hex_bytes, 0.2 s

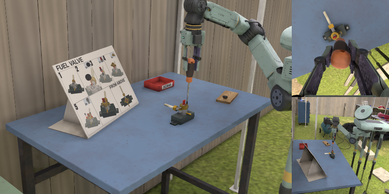R 197 393 1428, 0 100 0, 92 0 40, 32. Base. Camera 631, 1 35 94, 100 -3 0

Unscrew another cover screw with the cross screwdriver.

8017FF8177FD8017A3FFF800800800
